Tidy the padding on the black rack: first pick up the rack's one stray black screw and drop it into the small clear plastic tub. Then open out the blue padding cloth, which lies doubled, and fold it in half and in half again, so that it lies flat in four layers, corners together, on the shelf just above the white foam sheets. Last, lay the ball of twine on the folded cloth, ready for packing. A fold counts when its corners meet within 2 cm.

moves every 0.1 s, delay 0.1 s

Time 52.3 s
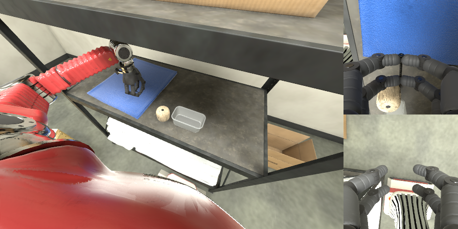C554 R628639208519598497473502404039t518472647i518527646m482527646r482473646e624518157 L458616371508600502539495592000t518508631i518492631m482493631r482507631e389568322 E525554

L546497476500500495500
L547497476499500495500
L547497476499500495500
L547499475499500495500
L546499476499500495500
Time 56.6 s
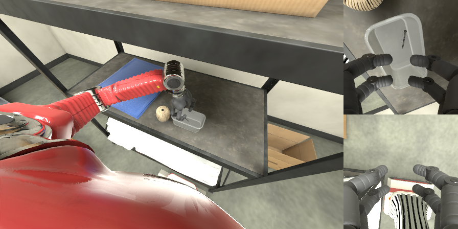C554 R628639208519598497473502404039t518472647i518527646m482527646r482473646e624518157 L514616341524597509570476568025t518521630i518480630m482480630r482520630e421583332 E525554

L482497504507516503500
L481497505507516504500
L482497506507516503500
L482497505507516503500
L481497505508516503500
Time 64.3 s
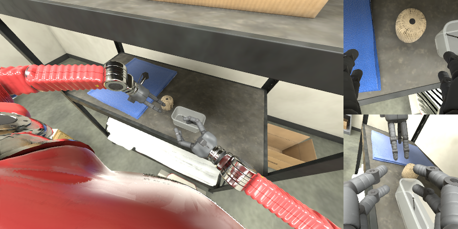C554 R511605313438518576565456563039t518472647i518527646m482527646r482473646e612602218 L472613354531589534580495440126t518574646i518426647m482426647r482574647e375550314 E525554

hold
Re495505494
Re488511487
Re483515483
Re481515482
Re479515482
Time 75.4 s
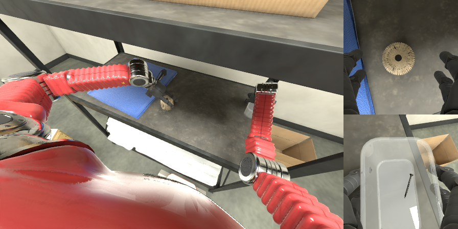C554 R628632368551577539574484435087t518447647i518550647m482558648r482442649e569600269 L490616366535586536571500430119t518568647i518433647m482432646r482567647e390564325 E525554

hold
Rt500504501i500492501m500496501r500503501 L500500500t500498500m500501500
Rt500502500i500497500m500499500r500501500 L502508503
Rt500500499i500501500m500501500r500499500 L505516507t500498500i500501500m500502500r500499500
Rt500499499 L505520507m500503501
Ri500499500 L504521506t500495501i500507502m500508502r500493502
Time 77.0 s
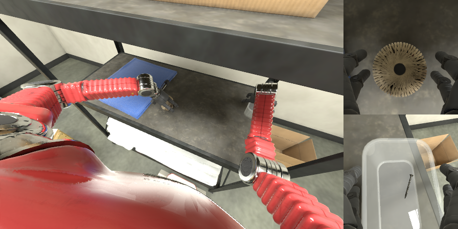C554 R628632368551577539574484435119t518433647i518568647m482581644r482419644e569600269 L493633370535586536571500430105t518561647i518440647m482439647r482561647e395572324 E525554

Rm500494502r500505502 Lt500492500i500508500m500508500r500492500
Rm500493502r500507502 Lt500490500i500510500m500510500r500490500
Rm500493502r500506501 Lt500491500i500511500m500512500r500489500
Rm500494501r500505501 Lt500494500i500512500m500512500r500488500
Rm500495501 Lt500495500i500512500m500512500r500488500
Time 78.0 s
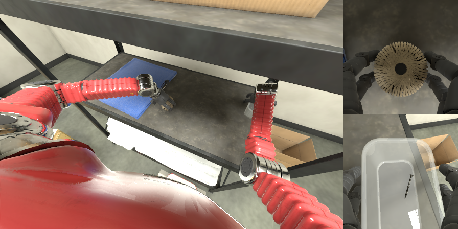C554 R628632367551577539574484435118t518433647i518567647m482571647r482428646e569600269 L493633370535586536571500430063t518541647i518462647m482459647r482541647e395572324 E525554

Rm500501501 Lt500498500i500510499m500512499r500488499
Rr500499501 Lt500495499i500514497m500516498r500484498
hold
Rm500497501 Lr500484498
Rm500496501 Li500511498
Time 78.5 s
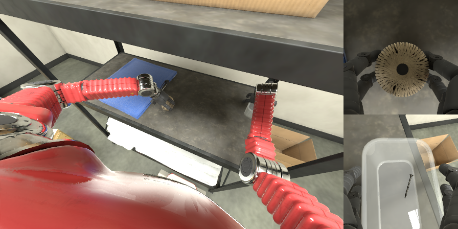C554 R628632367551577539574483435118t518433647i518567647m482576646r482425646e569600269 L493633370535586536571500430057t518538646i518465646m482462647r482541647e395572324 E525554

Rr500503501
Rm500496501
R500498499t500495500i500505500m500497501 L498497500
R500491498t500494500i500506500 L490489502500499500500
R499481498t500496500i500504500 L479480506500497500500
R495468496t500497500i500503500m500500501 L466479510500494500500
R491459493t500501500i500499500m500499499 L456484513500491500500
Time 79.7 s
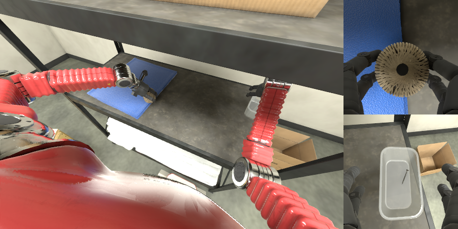C555 R616611358547574548581484444122t518431647i518570647m482570646r482430647e562608260 L461626381526587543586500449057t518538646i518465646m482462647r482541647e377554314 E525554

R461501466505482496500t500510500i500490500m500490500r500510500 L450499517500488500500
R461501466505482497500t500509500i500490500m500489500r500511500e489524451 L450499517501488500500
R460502467505482497500t500506500i500489500m500489500r500511500e492521450 L450498518501488500500
R460503467505482498500t500505500i500489500m500489500r500511500e492517450 L451498518500488500500
R457503468504482500500t500505500i500489500m500489500r500512500e492513452 L450498518500487500500
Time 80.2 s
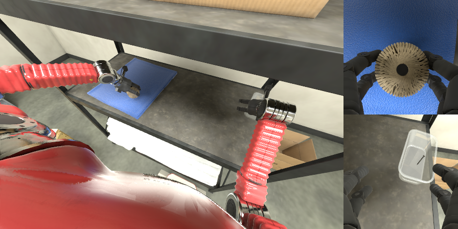C554 R595611341533566568594482471094t518444647i518554647m482554647r482445647e555620235 L434626391516586548595500469057t518538646i518465646m482462647r482541647e370544308 E525554

R455504469502483503500t500506500i500489500m500489500r500512500e493509457 L450499518500487501500
R454506471501483506500t500507500i500490500m500495500r500511500 L450499518500488501500
R454507473500483507500t500508500i500490500m500494500r500510500 L451499518500488500500
R454507474499484507500t500509500i500495500m500494500r500505500 L451498518500488500500
R454507474498484507500t500509500i500495500m500491500r500505500 L451498518500488500500
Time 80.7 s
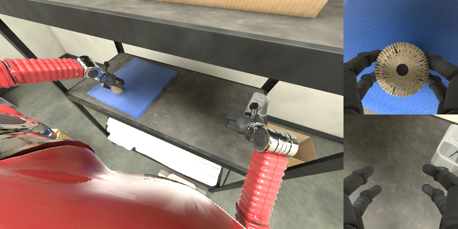C554 R570614326506565576599490501069t518454647i518539647m482543647r482461647e550623215 L408626401505587550600500491057t518538646i518465646m482462647r482541647e369541306 E525554

R456507474498485507500t500508500i500494500m500489500r500506500 L450498518501488500500
R464506480499488506500t500509500i500495500m500489500r500505500 L451499517501488500500
R474504486500491505500t500510500i500495500m500495500r500505500 L451499518500488501500
R486501492500495503500t500505500i500495500m500495500r500505500 L451499519500488501500
R496500497t500505500i500495500r500505500 L454499518500488500500
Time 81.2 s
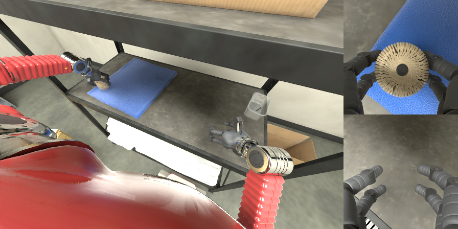C554 R551617316483565574597500523049t518468647i518533647m482530647r482468647e548623204 L380626412493587550599500513057t518538646i518465646m482462647r482541647e370544308 E525554

Rt500503499i500495499m500494499r500505499 L457501516500489500500
Rt500507499i500490498m500490498r500510498 L462505515500490501500
Rt500501500i500499500m500499500r500501500 L468509513501490501500
Rm500503501 L475510511501492501500
Rt500498501 L480510510500493501500r500484497
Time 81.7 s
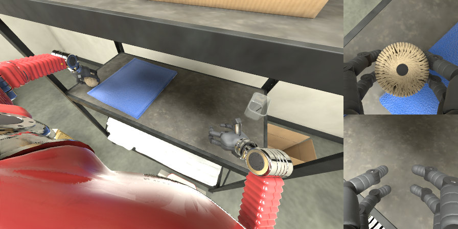C554 R550618315482565574597501523036t518473646i518525646m482523646r482475646e548623204 L360629420484587547595500532057t518538646i518465646m482462647r482541647e377553314 E525554

L484509508500494500500
L491505504
hold
hold
L500498500
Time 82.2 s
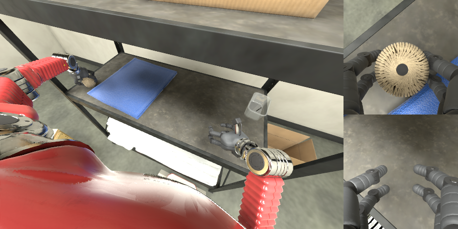C554 R551618315482565574597501523040t518472647i518528647m482527647r482473647e548623204 L354633422481587546592500538057t518538646i518465646m482462647r482541647e381557318 E525554

hold
hold
Lt500497500i500508499m500510499r500488499
Lt500499500i500503500m500503500r500496500
Lt500501500i500499500m500499500r500501500
hold
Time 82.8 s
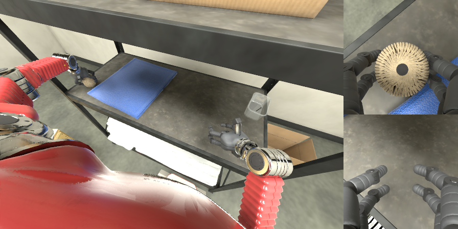C554 R551618315482565574597501523040t518472647i518528647m482527647r482473647e548623204 L354633423481587546592500538059t518539647i518464647m482461647r482542647e381557318 E525554

Lt500501500i500499500m500499500r500501500
Lt500501500i500499500m500499500
Lt500503500i500497500m500497500r500503500
Lt500506500i500492500m500494500r500507500
Lt500509500i500488500m500491500r500509500
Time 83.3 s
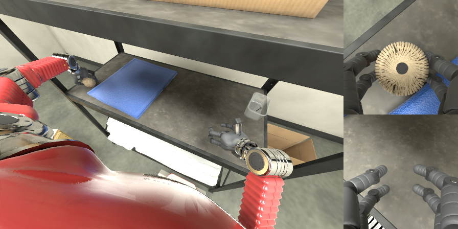C554 R550618315482565574597501523040t518472647i518528647m482527647r482473647e548623204 L354633423481587546592500538066t518542647i518461647m482458647r482545647e381557318 E525554

Lt500511500i500486500m500489500r500511500
Lt500511500i500487500m500488500r500511500
Lt500508500i500491500r500507500
Lr500503500
Lr500499500
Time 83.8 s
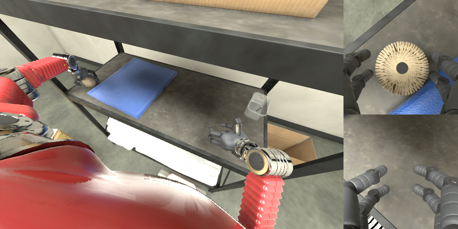C554 R550618315482565574597501523040t518472647i518528647m482527647r482473647e548623204 L354633423481587546592500538097t519557647i518444647m482444647r482558647e381557318 E525554

hold
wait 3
L501485497t500502500i500497500m500498500r500502500
L502470495500499500500i500498500r500501500
L504457493t500505500i500495500m500495500r500505500
L511455492500499499500t500501500i500499500m500498500r500501500
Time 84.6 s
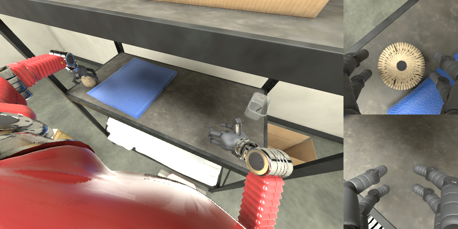C554 R550618315482565574597501523040t518472647i518528647m482527647r482473647e548623204 L355625421480586546592500539100t519558647i518442647m482442647r482558647e376551315 E525554

L526468493499497497500t500503500i500496500m500496500r500504500
L541484493497494495500i500498500
L550495494497493494500
L551498494497493494500
L551499493497493494500e505501507
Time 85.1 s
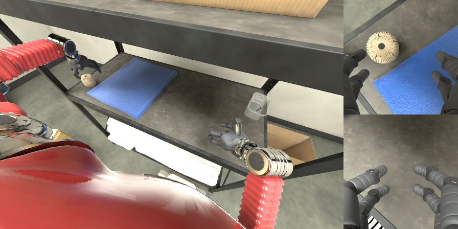C554 R550618315482565574597501523040t518472647i518528647m482527647r482473647e548623204 L373614417483589542588495547107t519562647i518438647m482438647r482562647e374546313 E525554

L552499493497493493500
L551498494497493493500
L551500494497493494500
L552502494496493495500
L550503494496492495500
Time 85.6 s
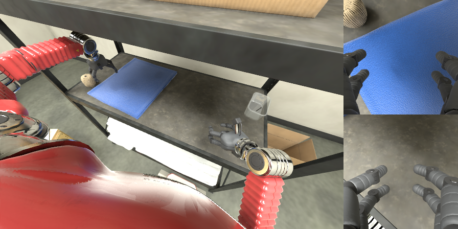C554 R550617315482565574597501523040t518472647i518528647m482527647r482473647e548623204 L401614414488593535580488559108t519562647i518438647m482438647r482562647e379550318 E525554

L551505493495492495500
L551507493494492495500
L550509493493492495500
L548511493493492496500
L550512493493492496500
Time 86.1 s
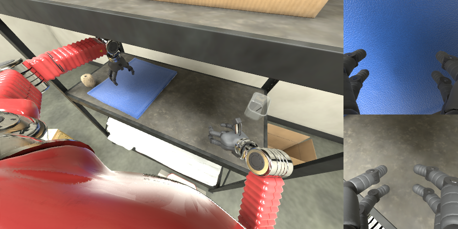C554 R550617315482565574597501523040t518472647i518528647m482527647r482473647e548623204 L428618410492597524569489571108t519562647i518438647m482438647r482562647e391558328 E525554

L550512493492492496500
L550513493492492496500
L550513493492491496500
L549512493492491496500
L547512493493492496500
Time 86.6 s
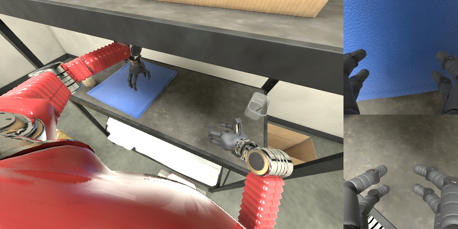C554 R550617315482565574597501523040t518472647i518528647m482527647r482473647e548623204 L455626406496600508556496583108t519562647i518438647m482438647r482562647e410566336 E525554

L538514494495494497500
L528517495496496498500
L516516497498498498500
L507514497
L501507498
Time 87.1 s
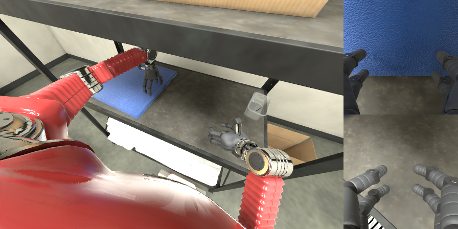C555 R550617315482565573597501523040t518472647i518528647m482527647r482473647e547623204 L471634403500600500549500587108t519562647i518438647m482438647r482562647e420570338 E525554

hold
L500499500
hold
hold
L499502500
L498505500
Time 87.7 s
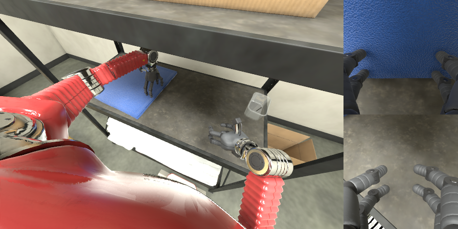C554 R550617315482565574597501523040t518472647i518528647m482527647r482473647e548623204 L471636403500600500549499587108t519562647i518438647m482438647r482562647e420571338 E525554

L499506500
L500504500
L500503499
hold
Lm500501500r500500499
hold
L502502498m500501499
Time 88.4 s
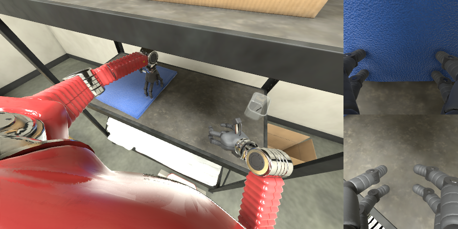C554 R550617315482565574597501523040t518472647i518528647m482527647r482473647e548623204 L471638403500600500549500587108t519562647i518438647m482437647r482562646e421571338 E525554

L505502497
L510502495500500500500
L514502493i500500499
L517502491m500501501
L518502490
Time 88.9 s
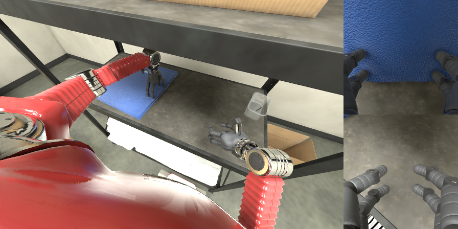C554 R550617315482565574597501523040t518472647i518528647m482527647r482473647e548623204 L475638401500600501549500587108t519562647i518438646m482438646r482562646e422572339 E525554

L519502490
L520502490r500500501
L521502490t499501500i500500501
L520502490
L516502491m500501501
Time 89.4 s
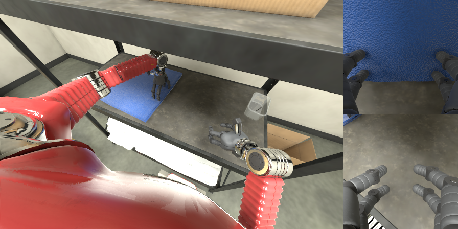C554 R550617315482565574597501523040t518472647i518528647m482527647r482473647e548623204 L485638397500600501549500587109t518562647i518438646m482438646r482562647e427573339 E525554

L513502493
L509502495
hold
hold
Lt500500499
L503502497
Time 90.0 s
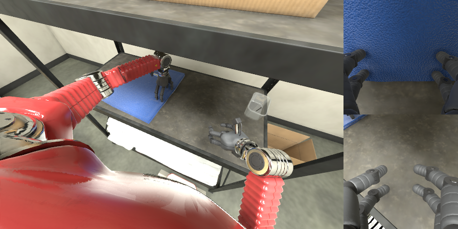C554 R551617315482565574597501523040t518472647i518528647m482527647r482473647e548623204 L488638395500600500549500587109t518562647i518438647m482438647r482562647e428574339 E525554

L513502493m500501500
L524502488
L530502485t501500501
L532502485r500499500
L532502485
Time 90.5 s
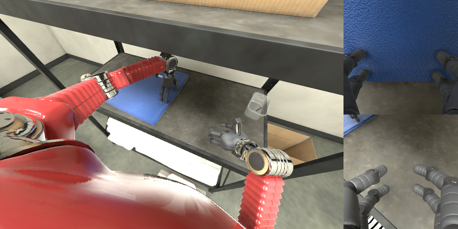C554 R550617315482565574597501523040t518472647i518528647m482527647r482473647e548623204 L499638391500600500549500587109t519562646i518438647m482438647r482562647e434575340 E525554

L532502484
L532501484
L533501484
L532502484
L532502484t499500500
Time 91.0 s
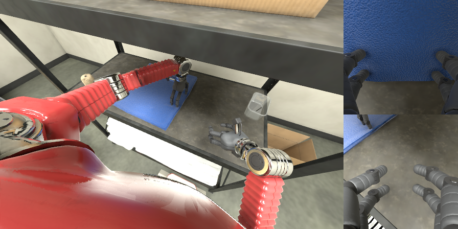C554 R551617315482565574597501523040t518472647i518528647m482527647r482473647e548623204 L515638383500600500549500587108t519562647i518438647m482438647r482562647e445577339 E525554

L531502484
L532502484
L529502485
L524502487i500501501
L515502492
